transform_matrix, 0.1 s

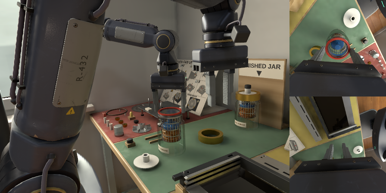R 452 -195 232, 0 0 -100, -97 26 0, 28. L 454 36 157, 1 4 -100, -71 71 2, 82. Camera 104 -551 368, 40 89 -23, 90 -42 -9
right matrix: -0.260 -0.965 -0.002 0.452 -0.965 0.260 0.001 -0.195 -0.001 0.002 -1.000 0.232; gripper: 0.028
left matrix: -0.707 -0.708 0.009 0.454 -0.707 0.706 0.044 0.036 -0.037 0.025 -0.999 0.157; gripper: 0.082

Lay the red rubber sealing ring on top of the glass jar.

right matrix: -0.260 -0.966 -0.001 0.452 -0.966 0.260 0.001 -0.194 -0.001 0.001 -1.000 0.232
left matrix: -0.706 -0.708 0.009 0.454 -0.707 0.706 0.044 0.036 -0.037 0.025 -0.999 0.153; gripper: 0.076
